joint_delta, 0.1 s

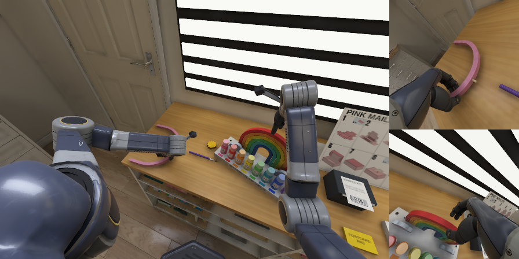R joints -9 56 -14 79 -12 -105 34, 608 -97 240, 0 0 -100, 94 -34 0, 32, tips 15 23 125, 24 70 125, 6 70 125, -10 40 66, -21 39 59. L joints 56 74 -116 102 37 -90 127, 440 316 27, 0 -1 -100, -41 -91 1, 10, tips 14 -34 124, 24 -59 125, 5 -59 125, -10 -43 56, -22 -41 51. Torso joints 550. Base. Camera 108 34 652, 64 28 -72, 40 -92 0

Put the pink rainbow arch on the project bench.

R500500500499500500500499t500501500i500500500m500500500r500500500l500500500 L499484487485483512504490t500493498i499503499m500503499r500500500l501501500 B500500500
